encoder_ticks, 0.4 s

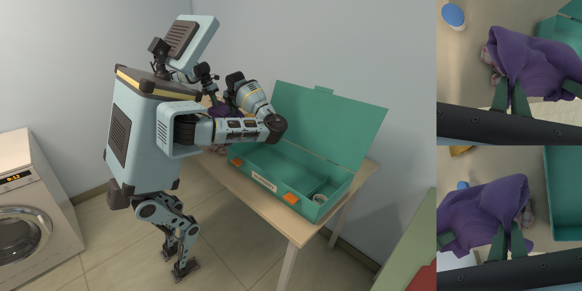R joints 102 30 -63 119 82 -94 83, 436 -52 1062, 19 31 -93, 6 -95 -31, 7. L joints 104 38 -65 123 85 -91 80, 431 87 1065, 20 -31 -93, -7 -95 30, 8. Torso joints 441. Base. Camera -263 -868 1547, 50 68 -55, 80 -60 -2
3205,2391,1332,3401,2980,976,2989,7,3233,2479,1310,3446,3019,1017,2962,8,441,0,0,2048

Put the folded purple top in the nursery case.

3206,2390,1332,3402,2980,975,2990,6,3233,2481,1311,3448,3019,1017,2962,4,441,1,-11,2048
